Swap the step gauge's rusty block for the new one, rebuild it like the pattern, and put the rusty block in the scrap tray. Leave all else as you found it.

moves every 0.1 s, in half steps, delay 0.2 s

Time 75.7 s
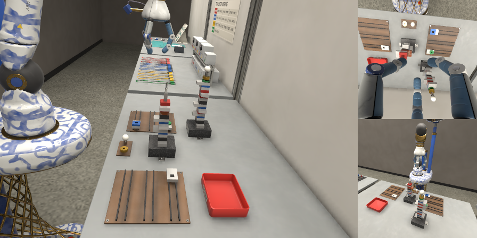C525 R485533453500600500530500595050t500467647i528516647m471516647e409474424

R543574433500470500500
R530598454499472498500
R516612475499474498500
R506616490499476498500
R502614499500480500500
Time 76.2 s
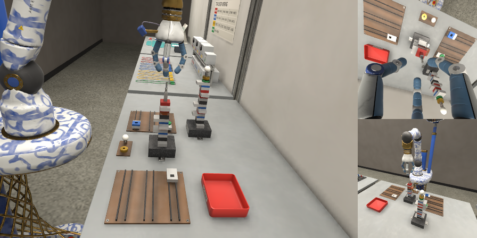C525 R495553438499600501505499600050t500467647i528516647m471516647e417477422

R501608502500484500500
R501586502499490498500
R498558501
R498530501499498498500
R500510500
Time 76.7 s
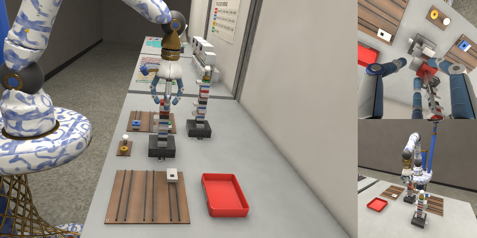C525 R495577437499600500492500600050t500467647i528516647m471516647e424479422

hold
hold
hold
R497498499t500503500i497499500m503499500
R496498500502502499500t500509500i492496500m508496500
Rt500512500i489494500m511494500
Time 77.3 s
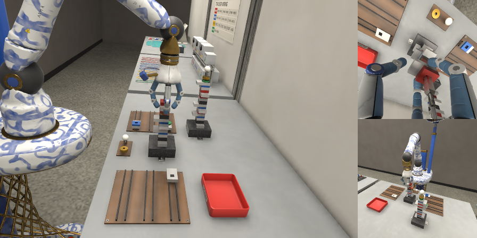C525 R495579437500600500492500600049t500467647i528516647m472516647e424479422

Rt500513500i489494500m511494500
Rt500507500i498499499m502499499
Rt500502498i494497497m506497497
Rt500505496i488494494m512494494
R500498500t500507495i485492493m515492493
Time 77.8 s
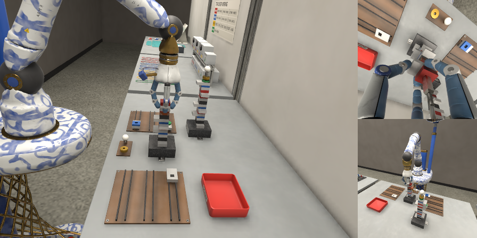C525 R495578437500600500493500600034t500478647i523513648m476513648e424479422

R500486500m514493494
R499472498i486494494m514494494
R497454499
R500438500t500506498
R500428500i486495494
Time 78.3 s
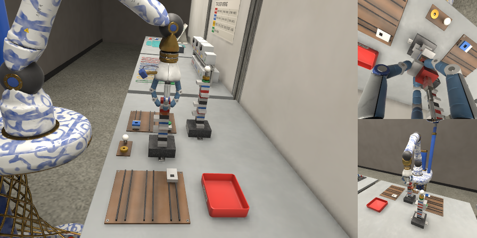C525 R495573437500600500493500600032t500479645i522511647m477512647e421478422

R500426500
R500426500
R499434494
R496464472
R495502448i485496494m515495494
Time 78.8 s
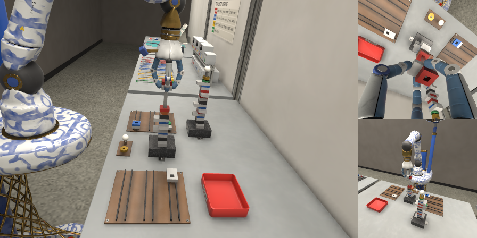C525 R495555437500600501492499600032t500479645i522511647m477512647e416476421

R494544430499500503500
R493574424
R494588421
R493590420
R492588422
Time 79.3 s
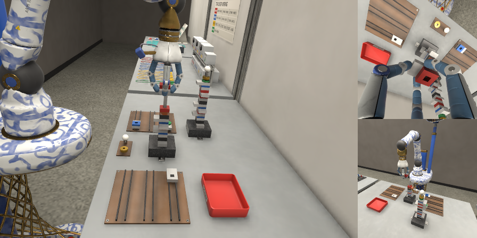C525 R493565422499600500493499600032t500479645i522512647m477512647e417477418

R492588422e532512487
R492588422t500505498m515496494
R491588421
R493588420
R494588421
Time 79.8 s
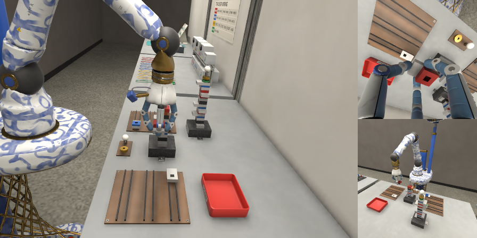C525 R491589401499600501492499600032t500479645i522512647m477512647e427481413

R492588427
R493586433
R496570450
R497552470
R498526488
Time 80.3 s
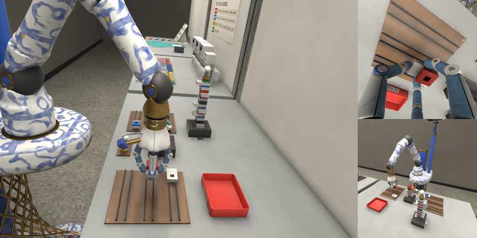C525 R490613381499600501493499600032t500479645i522512647m477512647e440490402

R498508496
Rt500504499i485497494m516496494
R500498500
hold
hold
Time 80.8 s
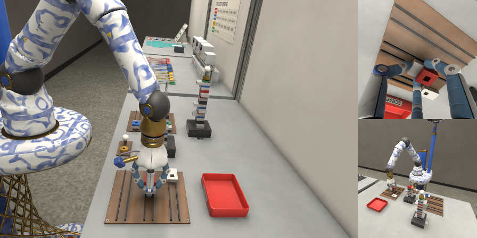C525 R489617379499600500493500600032t500479646i522512647m477512647e442492400

Rm516496494
R502496499t500503498
hold
R500498500i484497494
Rt500503499
hold
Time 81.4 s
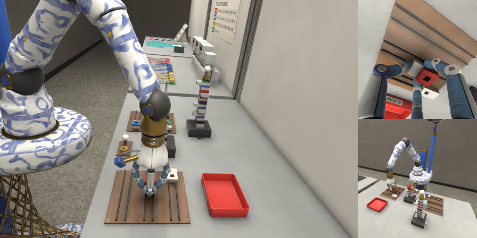C525 R490617379499600500493500600032t500479645i522512647m477513647e442492401

R500504500502500499500
R499512498506500499500
R499518498509498500500m516497494
R499520498
R499514498503500501500
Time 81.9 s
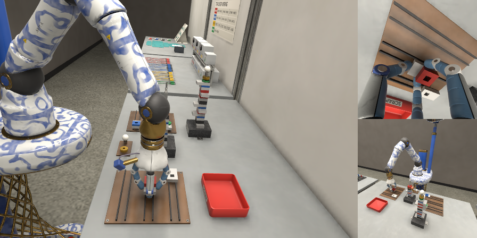C525 R490619379499600503492496600032t500479645i522512647m477513647e443493398

R500506500
R500500500
hold
Rt500502500
hold
R500500500i488497495m512497495
R500502500t500501500i496499499m504499499
Rt500500499i501500500m499500500
R500502500t500499499i501501500m499501500
Rt500498500i501501500m499501500
R500500500t500497500i502502500m498502500
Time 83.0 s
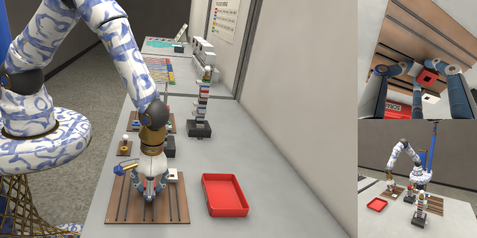C525 R489621379499600505492495600035t500478645i524512647m476513647e444495396

R500494500t500493501i504503500m496503500
R500474500t500492501i505504500m495503500
R500450504500502500500t500493501i503503500m497502500
R501424522499506498500m499501500
R502410545498512496500t500498500
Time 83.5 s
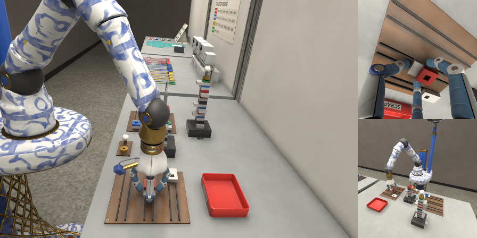C525 R489618379499600505492495600047t500471646i528516647m471516647e441492398

R501406565498518496500
R503410576496522497500t500499500
R505412579496524497500
R506412581496524497500
R506412581498524496500
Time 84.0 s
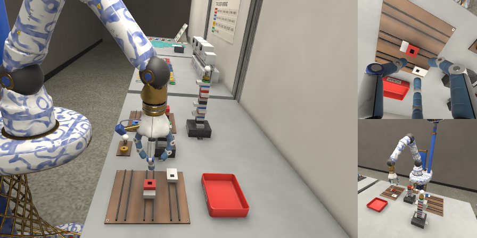C525 R490595393503600502507498600050t500468646i528517647m471517647e426480411

R506412581496524497500
R506412581496524497500
R506412583495524496500
R506414581496524497500
R506414581496524497500
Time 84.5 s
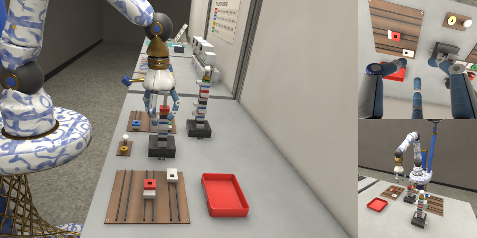C525 R492569417507600496530502595050t500467647i528517647m471517647e412475419

R506414581496524497500
R506416586495526498500
R507430592493532499500
R508454598492538498500
R507516580490542499500
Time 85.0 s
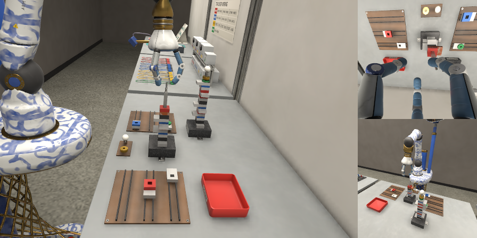C525 R493549436508599490550505587050t500467647i528517647m471517647e410475423

R506574556490542499500
R506610528492534498500
R504618511495526498500
R501616502496520500500
R502608499497516499500
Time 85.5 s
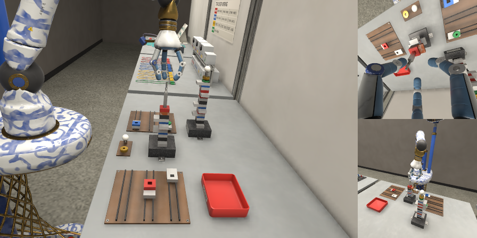C525 R494562451504598478576511564050t500467647i528517647m471517647e422479431

R501586497499510498500
R501560497500506500500
R499530498500502500500
hold
hold
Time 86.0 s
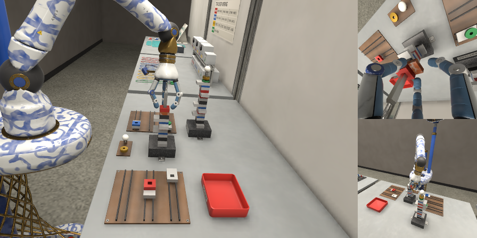C525 R494585451501597475583513555050t500467647i528517647m471517647e429484435

hold
R501500497t500503500i497498500m503498500
R501500493t500508500i492495500m508495500
Rt500512500i489493500m511494500
Rt500512500i489493500m511494500
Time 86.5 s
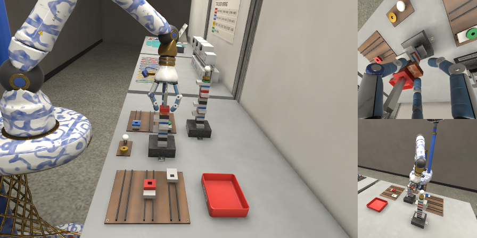C525 R494585450502597476583512555047t500469647i527516647m472516647e429484435

Rt500501499i494496499m502498499
Rt500506497i495497496m509493495
Rt500512494i490494493m516488491
Rt500516493i486492491m520487489
Rt500516493i489494494
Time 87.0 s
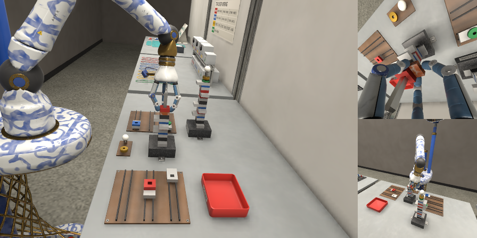C525 R494585450502597476583512555030t500474647i515508645m478514647e429483435

hold
R501494502496500500500i491495495m518486490
R501486502493500499500
R499470503
R498452501497498499500
